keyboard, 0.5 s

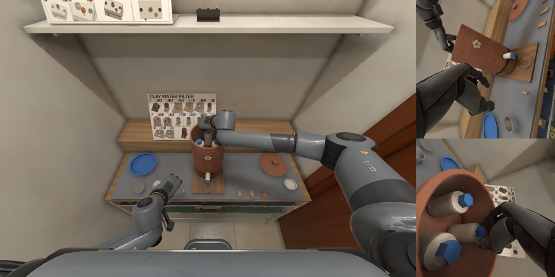R 0 538 515, 17 86 47, -92 -3 38, 16, tips 17 24 123, 25 69 124, 6 44 73, -13 41 65. L -165 622 238, -30 89 34, -58 12 -81, 20, tips 17 -21 124, 26 -72 125, 6 -44 74, -13 -40 66. Base. Head 0 50. Camera 875, 0 77 64, 100 0 0

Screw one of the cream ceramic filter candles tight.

R> a2 f1 s1 q19 middle 0 0 1
